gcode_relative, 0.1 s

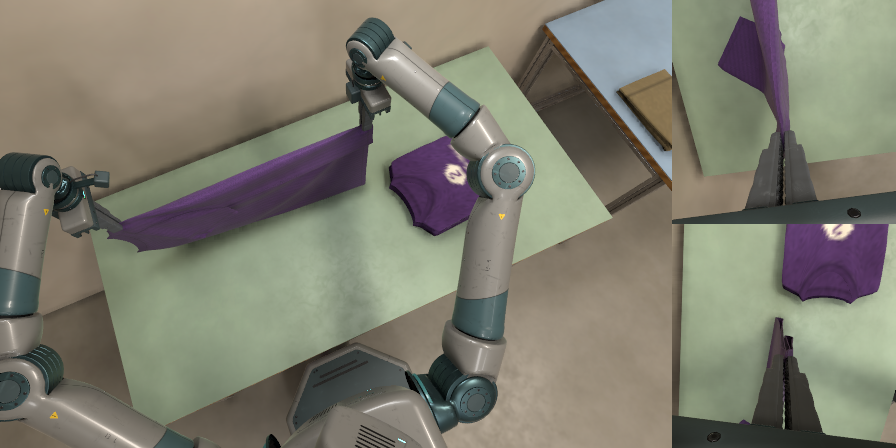R 695 -311 382, 0 -1 -100, -100 -1 0, 4. L 688 321 383, 1 0 -100, -100 -1 -1, 4. Base. Camera 200 -48 1234, 32 -10 -94, -40 -92 -3

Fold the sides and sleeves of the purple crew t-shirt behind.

T1 G91 G1 X-5.8 Y-0.4 Z-7.1 A0.0 B0.0 C0.0 S0.7
T2 G91 G1 X-5.5 Y0.3 Z-6.9 A0.0 B0.0 C0.0 S0.4
